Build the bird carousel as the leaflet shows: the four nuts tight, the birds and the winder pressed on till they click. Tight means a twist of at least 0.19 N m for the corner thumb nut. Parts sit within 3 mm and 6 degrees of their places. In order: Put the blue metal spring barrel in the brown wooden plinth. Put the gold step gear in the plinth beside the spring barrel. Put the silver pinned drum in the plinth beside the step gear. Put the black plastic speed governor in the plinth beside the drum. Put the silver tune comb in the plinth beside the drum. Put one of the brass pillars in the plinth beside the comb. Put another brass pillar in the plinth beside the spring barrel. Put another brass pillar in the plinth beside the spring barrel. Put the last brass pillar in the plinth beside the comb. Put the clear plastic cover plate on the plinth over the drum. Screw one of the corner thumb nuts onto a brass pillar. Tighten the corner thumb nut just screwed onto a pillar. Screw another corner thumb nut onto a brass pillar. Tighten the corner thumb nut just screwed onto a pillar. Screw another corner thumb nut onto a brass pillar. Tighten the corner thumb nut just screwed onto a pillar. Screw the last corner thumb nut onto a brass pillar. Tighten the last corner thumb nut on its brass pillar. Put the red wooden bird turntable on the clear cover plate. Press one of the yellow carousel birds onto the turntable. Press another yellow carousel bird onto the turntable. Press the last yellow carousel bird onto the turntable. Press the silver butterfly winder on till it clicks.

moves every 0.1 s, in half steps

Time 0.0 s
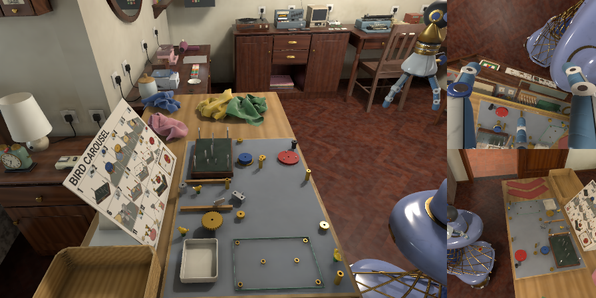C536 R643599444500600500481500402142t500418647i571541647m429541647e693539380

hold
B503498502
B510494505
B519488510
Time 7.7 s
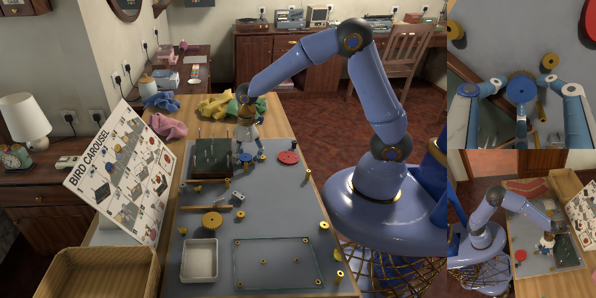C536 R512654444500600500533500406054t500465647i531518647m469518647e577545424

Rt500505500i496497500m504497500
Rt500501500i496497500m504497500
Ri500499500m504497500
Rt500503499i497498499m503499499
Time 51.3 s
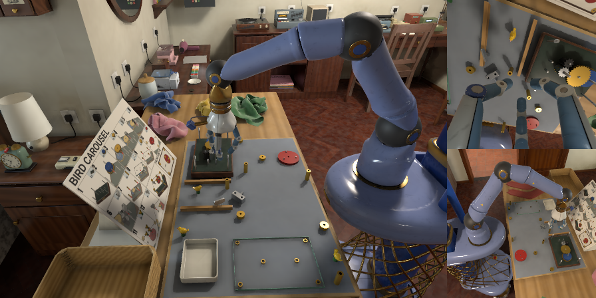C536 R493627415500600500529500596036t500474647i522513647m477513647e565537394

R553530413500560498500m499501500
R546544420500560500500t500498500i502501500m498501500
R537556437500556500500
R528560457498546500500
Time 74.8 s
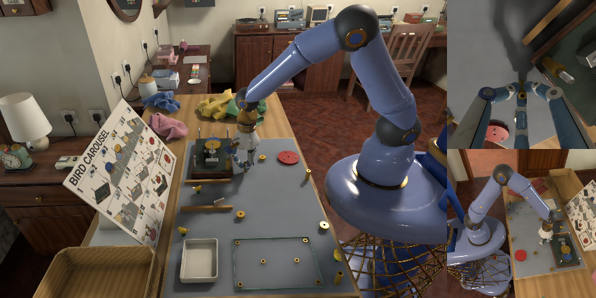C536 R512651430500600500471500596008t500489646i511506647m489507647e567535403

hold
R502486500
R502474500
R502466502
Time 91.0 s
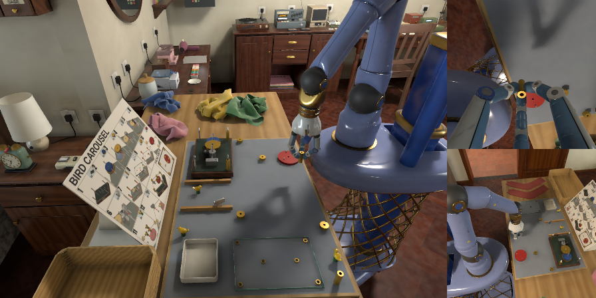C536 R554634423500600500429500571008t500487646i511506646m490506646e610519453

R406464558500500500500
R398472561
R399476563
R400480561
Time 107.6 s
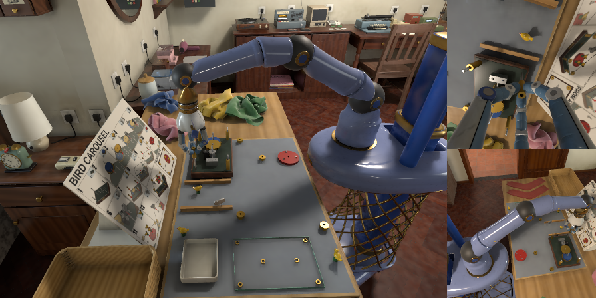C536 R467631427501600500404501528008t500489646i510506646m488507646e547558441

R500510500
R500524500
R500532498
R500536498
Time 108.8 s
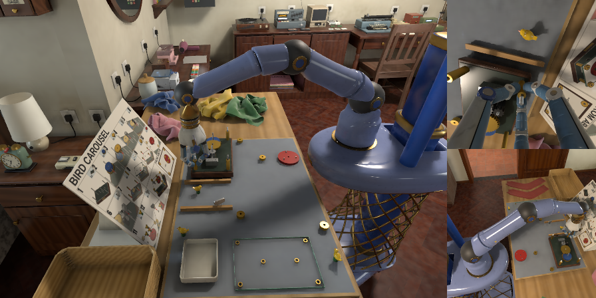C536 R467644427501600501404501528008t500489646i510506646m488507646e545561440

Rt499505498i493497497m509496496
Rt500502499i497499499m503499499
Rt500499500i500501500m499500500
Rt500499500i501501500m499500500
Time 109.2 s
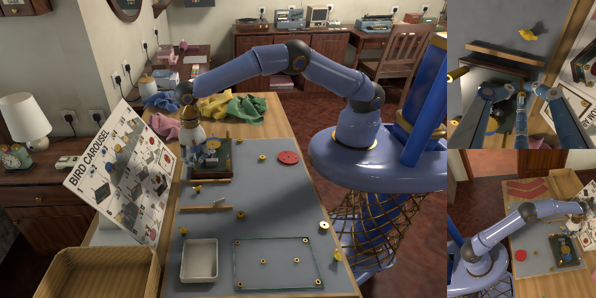C536 R467644427501600501404501528011t500488646i511507647m487508646e545561440

Rt500498500i501501500m498501500
Rt500498500i502501500
Rt500495500i505503500m496503500
Rt500495500
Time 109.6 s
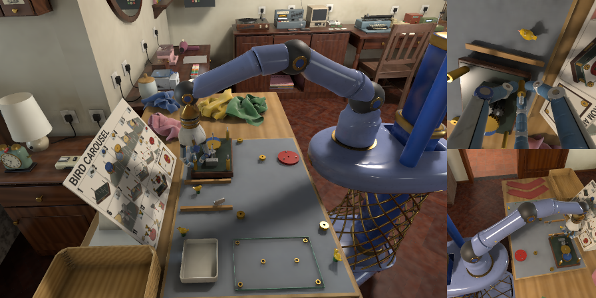C536 R467644427501600501404501528018t500484646i514508647m484509646e545561440

Rt500495500i504502500m498501500
hold
R502496500
R502480502
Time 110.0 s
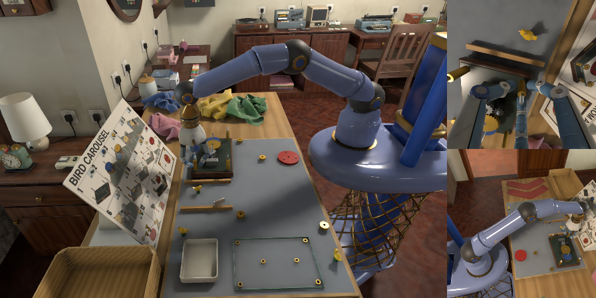C536 R468643427501600501404501528023t500480646i517510647m483510646e545561440

R502462502t500498500i502501500m498501500
R504448497
R509446491502498498500t500497500i503502500m497501500
R520458473501494494500t500493500i507504500m493504500
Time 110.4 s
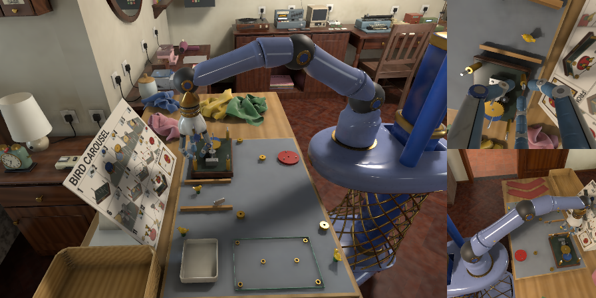C536 R469632426501600501404501527028t500478646i519511647m481511646e547558440

R533476454499492492500t500497500i503502500m497501500
R546486434499492492500t500493500i506503500m494504500
R558490420498492490500t500498500i503501500m498501500
R569494410500492490500t500492500i507504500m493504500e532480456
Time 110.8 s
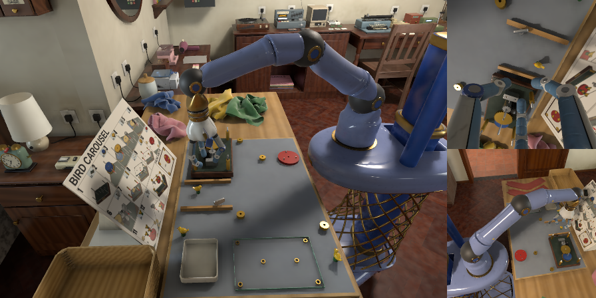C536 R480630411508600500402508521041t500471646i525514647m475514646e551554435

R576494405499492492500t500498500i503502500m498501500
R580498402499492492500t500493500i506504500m494504500
R576502403499492492500t500498500i502501500m498501500
R576504403499492492500t500493500i506504500m493504500
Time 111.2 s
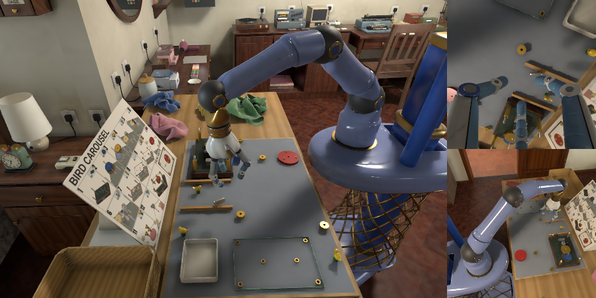C536 R497630389513599501402513515052t500465646i530517647m471517647e559549426

R576502405499494492500t500498500i502501500m498501500
R574506407499494492500t500493500i506504500m494504500
R576512407497492492500t500498500i502501500m498501500
R574514407497492492500t500493500i507504500m493504500
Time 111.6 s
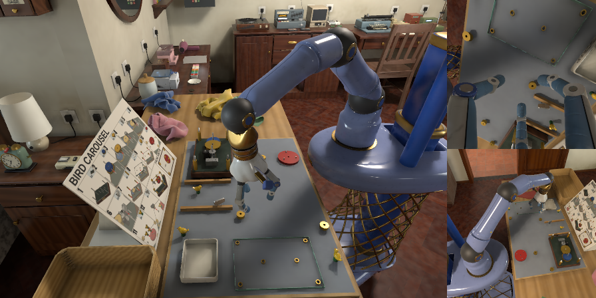C536 R514632369518598500402518509063t500460646i534520647m466520647e565549418

R576516405498492490500t500498500i502501500m498501500
R572520407498492490500t500493500i507503500m494504500
R569524412496492490500t500498500i502501500m498501500
R559526426495492493500t500493500i506504500m493504500
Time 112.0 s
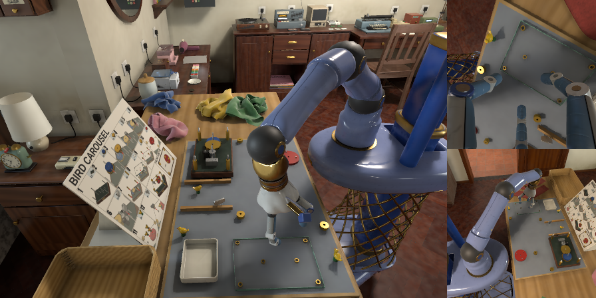C536 R530636349525597501403525503074t500455646i539522647m461523647e567555408

R547530438497492492500t500498500i502501500m498501500
R530532459t500493500i506504500m494504500
R515530479498498498500t500489500i510505500m491505500
R507518493t500484500i514508500m486508500
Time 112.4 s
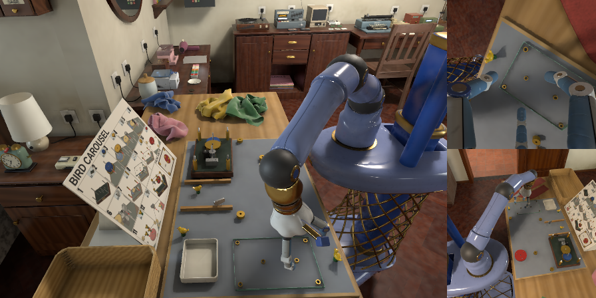C536 R535643341527596501404527500093t500445647i547527647m453527647e568561402

Rt500483500i516509500m484509500
Rt500483500i516509499m484509499
Rt500483500i516509499m484509499
Rt500489500
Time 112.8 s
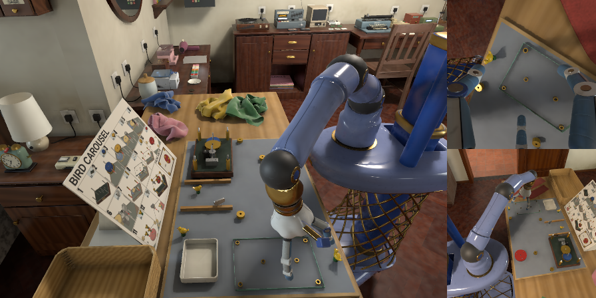C536 R536643341527596500404527500138t500422647i567538647m433539646e568561402

Rt500494500
Rt500498500
hold
hold
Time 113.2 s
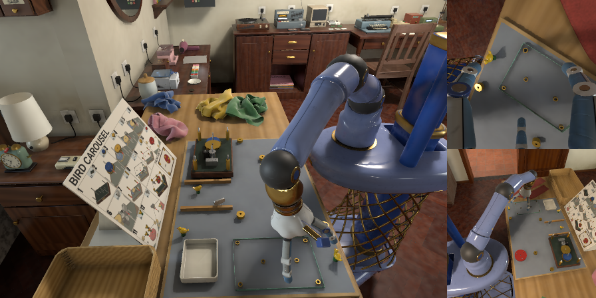C536 R536643341527596500404527500142t500419647i570540646m430541646e568561402

R496512501
R494526501
R496534501
R498538500
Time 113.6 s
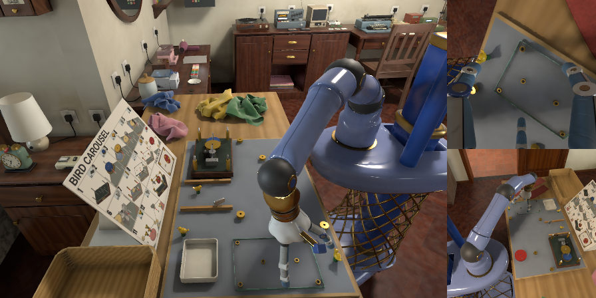C536 R535649341528596500404528500142t500419647i570540646m430541646e567563401

R500530500
R500520500
R502510500
hold
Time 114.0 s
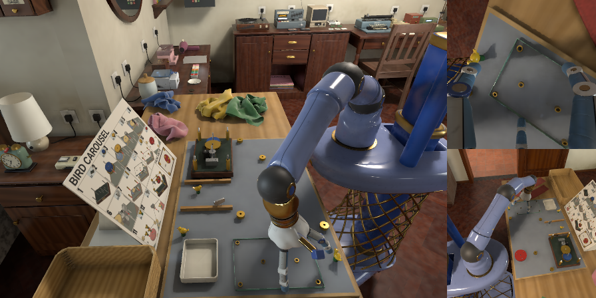C536 R535652341527596500404527500142t500419647i570540646m430541646e566565400

Rm500500501
Rt500503500i497499500m504498501
Rt500505500i495497501m506497501
Rt500505500i495497500m505497500
Rt500504500i495497500m505497500
Rt500503500i495498500m501500500
Ri494497501
Rt500502500i498500501
Rt500502500m501500501
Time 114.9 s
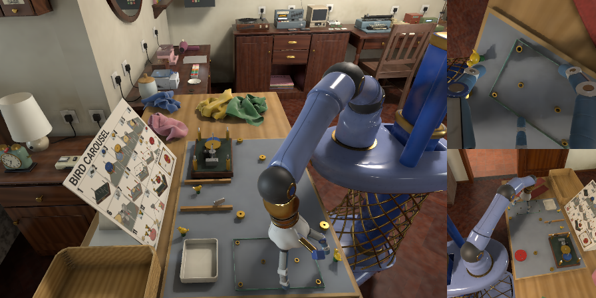C536 R535653341527596500404527500135t500428647i566537646m432539646e566565400

Rt500503500
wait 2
Rt500501499
hold
Rt500501500
Rt500502500
hold
Rt500501500
Ri499500500
hold
Rt500501500
Rt500498501i496498502m504498502
Rt500505502i488493503m512493504
Rt500512502i478488504m522488505
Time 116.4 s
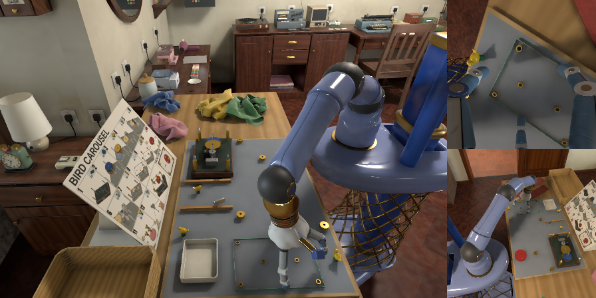C536 R535653341527596500404527500129t500434648i565535647m432537647e566565400

Rt500518501i471485503m529484504
hold
hold
Ri471492502
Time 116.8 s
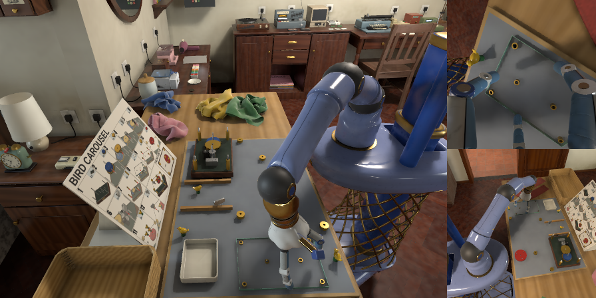C536 R535653341527596500404527500114t500450648i565529648m432530648e566565400

hold
hold
hold
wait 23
R502502502500500510500
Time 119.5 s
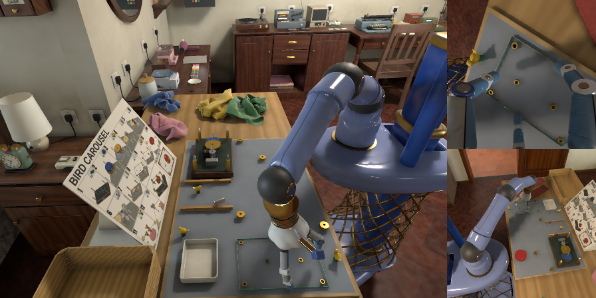C536 R535653341527596500404527500114t500450648i565528648m432529648e566565400

R506504501500500524500
R508506501501500530500
R508502501500500528500
R506486501499500520500
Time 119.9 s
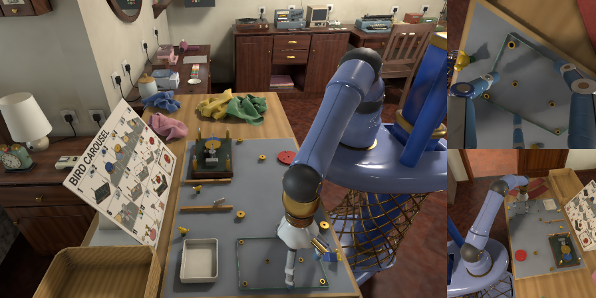C536 R536654341507600500400507500113t500450648i565527648m432528648e574557400

R504468501500500510500i471494502
R500462500
R498468498
hold
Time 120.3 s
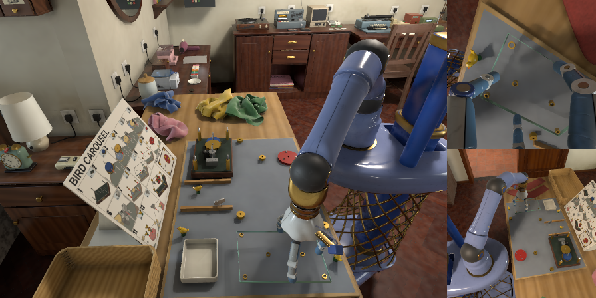C536 R536647341504600500400504500113t500450648i565527648m432528648e577552401

R500494500
hold
hold
R500498502
hold
